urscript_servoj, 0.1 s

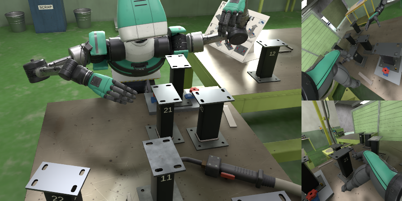R joints 100 70 -51 112 124 -47 21, 581 -114 191, -17 78 -60, 89 38 25, 96, tips 15 -12 123, 21 106 124, 4 106 125, -12 107 122, -27 101 104. L joints 156 72 -63 95 117 -104 0, 466 311 356, 8 -6 -99, -76 64 -10, 77, tips 15 -1 124, 24 -92 125, 6 -93 125, -10 -40 66, -21 -39 60. Torso joints 6. Base. Camera 1451 -189 722, -82 16 -55, 19 98 0
servoj([1.7519, 1.2249, -0.8911, 1.9605, 2.1603, -0.8206, 0.3687]) # right
rq_move(0) # right
set_thumb([0.015, -0.012, 0.123]) # right
set_index([0.021, 0.106, 0.124]) # right
set_middle([0.004, 0.106, 0.125]) # right
set_ring([-0.012, 0.107, 0.122]) # right
set_little([-0.027, 0.101, 0.104]) # right
servoj([2.7195, 1.2643, -1.1005, 1.6644, 2.0445, -1.8192, 0.0042]) # left
rq_move(52) # left
set_thumb([0.015, -0.001, 0.124]) # left
set_index([0.024, -0.092, 0.125]) # left
set_middle([0.006, -0.093, 0.125]) # left
set_ring([-0.010, -0.040, 0.066]) # left
set_little([-0.021, -0.039, 0.060]) # left
set_torso([0.006])
set_base([0.000, 0.000, 0.0000])

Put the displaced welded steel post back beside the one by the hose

servoj([1.7944, 1.2250, -0.8386, 1.9386, 2.1948, -0.9641, 0.2361]) # right
set_index([0.021, 0.105, 0.125]) # right
set_little([-0.028, 0.104, 0.102]) # right
servoj([2.7165, 1.2658, -1.1024, 1.6658, 2.0442, -1.8165, 0.0025]) # left
rq_move(51) # left
set_little([-0.021, -0.039, 0.059]) # left
set_base([0.000, 0.000, 0.0002])
